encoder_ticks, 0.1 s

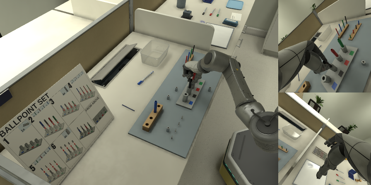R joints 64 76 -30 103 -105 89 -143, 604 -319 417, 0 0 -100, 100 0 0, 104, tips 9 -10 133, 25 112 135, 7 113 135, -11 113 131. L joints 27 59 -43 126 38 -60 36, 573 225 109, 5 -3 -100, -87 50 -6, 3, tips 16 -36 134, 17 -61 136, 7 -48 68, -11 -46 60. Torso joints 710. Base. Camera 394 1125 865, 33 -65 -69, -89 -46 1
2773,2914,1709,3217,853,3061,423,104,9,-10,133,25,112,135,7,113,135,-11,113,131,2352,2715,1555,3484,2480,1362,2457,3,16,-36,134,17,-61,136,7,-48,68,-11,-46,60,710,0,0,2048

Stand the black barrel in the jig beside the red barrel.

2773,2914,1709,3217,852,3061,423,104,9,-10,133,25,112,135,7,113,135,-11,113,131,2352,2714,1554,3483,2478,1361,2457,4,16,-35,134,17,-63,135,7,-48,68,-11,-45,61,710,0,0,2048
